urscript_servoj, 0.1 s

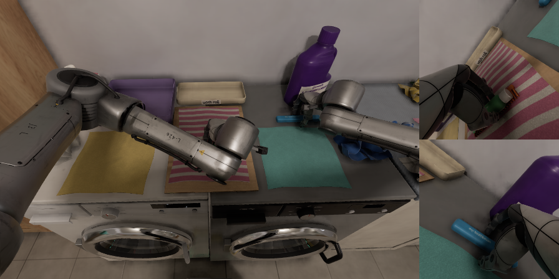R joints 45 66 -60 106 35 -53 63, 702 -341 22, 9 0 -100, 100 2 9, 45, tips 14 20 134, 25 82 135, 7 82 135, -11 83 131. L joints 79 24 -95 118 38 -106 110, 552 -14 33, 8 29 -95, -99 -4 -10, 21, tips 15 -29 134, 25 -65 136, 6 -66 135, -12 -61 131. Torso joints 704. Base. Head 0 49. Camera 134 -2 550, 66 0 -75, 0 -100 0
servoj([0.7846, 1.1496, -1.0482, 1.8437, 0.6073, -0.9209, 1.1008]) # right
rq_move(144) # right
set_thumb([0.014, 0.020, 0.134]) # right
set_index([0.025, 0.082, 0.135]) # right
set_middle([0.007, 0.082, 0.135]) # right
set_ring([-0.011, 0.083, 0.131]) # right
servoj([1.3741, 0.4223, -1.6508, 2.0588, 0.6636, -1.8530, 1.9114]) # left
rq_move(204) # left
set_thumb([0.015, -0.029, 0.134]) # left
set_index([0.025, -0.065, 0.136]) # left
set_middle([0.006, -0.066, 0.135]) # left
set_ring([-0.012, -0.061, 0.131]) # left
set_torso([0.704])
set_base([0.000, 0.000, 0.0000])
set_head([0.0002, 0.8515])

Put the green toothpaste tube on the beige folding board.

servoj([0.7975, 1.1442, -1.0595, 1.8321, 0.6305, -0.9273, 1.0805]) # right
rq_move(146) # right
set_thumb([0.013, 0.020, 0.134]) # right
set_index([0.025, 0.081, 0.135]) # right
servoj([1.4042, 0.4234, -1.6845, 2.0598, 0.6835, -1.8242, 1.9435]) # left
rq_move(239) # left
set_thumb([0.014, -0.031, 0.133]) # left
set_index([0.025, -0.064, 0.135]) # left
set_torso([0.707])
